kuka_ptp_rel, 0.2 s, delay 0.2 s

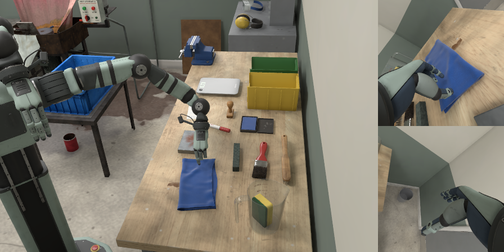R joints 158 -15 65 63 74 -42 -13, 456 92 492, 0 0 -100, 100 0 0, 81, tips 13 -10 103, 18 89 104, 3 90 105, -11 90 102. L joints 121 73 -23 58 -41 -46 -81, 343 609 42, 0 0 -100, -80 60 0, 20, tips 12 -17 105, 13 -62 105, 5 -37 62, -8 -34 56. Torso joints 836. Camera 1294 11 980, -71 42 -57, 55 83 -7

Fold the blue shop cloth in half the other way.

R: PTP_REL {A1 -0.05, A2 -0.27, A3 -0.17, A4 -0.33, A5 -0.03, A6 -0.15, A7 -0.10}
L: PTP_REL {A1 -6.11, A2 1.17, A3 7.73, A4 -1.48, A5 2.60, A6 -0.86, A7 -2.14}
L: GRIP(20.5)
